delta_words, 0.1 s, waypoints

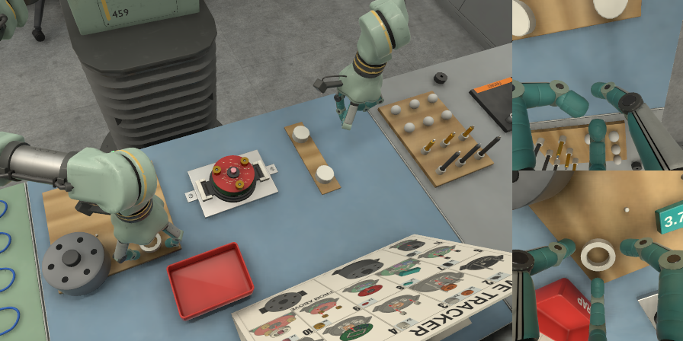R -149 691 246, -1 100 0, 59 0 80, 58, tips 0 -37 146, 31 19 146, -32 19 147. L 258 641 534, 1 100 0, -69 0 72, 9, tips 0 0 147, 16 -10 108, -16 -10 109. Base. Camera 721, 7 86 51, 100 -8 0

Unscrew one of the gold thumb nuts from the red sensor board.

R right 17 up 50 away 20 ccw 7t500500500i500500500m500500500 L right 0 ccw 1 tipleft 1 open 1t500500500i500500500m500500501 B500500500
